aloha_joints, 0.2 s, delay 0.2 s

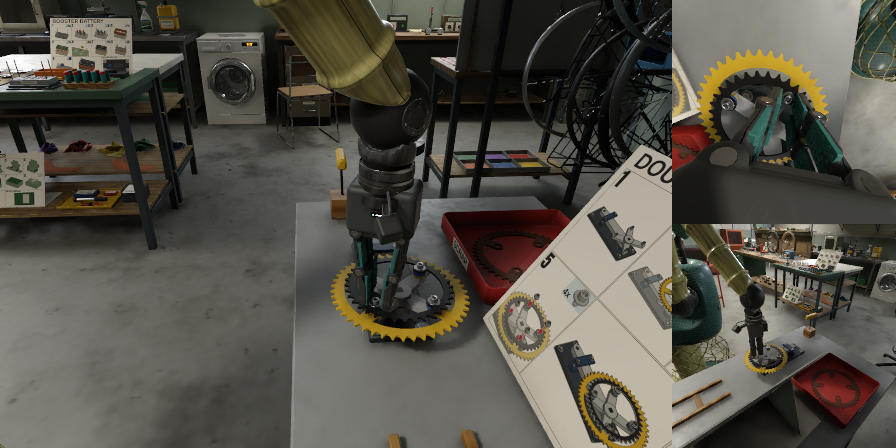R joints 170 15 -30 124 -11 -40 -37, 496 -517 965, 0 0 -100, -23 97 0, 17. Torso joints 507. Base. Camera 75 -714 1312, 74 47 -48, 53 -85 0
[2.961, 0.254, -0.530, 2.159, -0.195, -0.706, -0.654, 0.15, 0.507, 0.000, 0.000, 0.000]

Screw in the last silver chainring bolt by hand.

[2.966, 0.229, -0.534, 2.185, -0.167, -0.693, -1.465, 0.15, 0.506, 0.000, 0.000, 0.000]
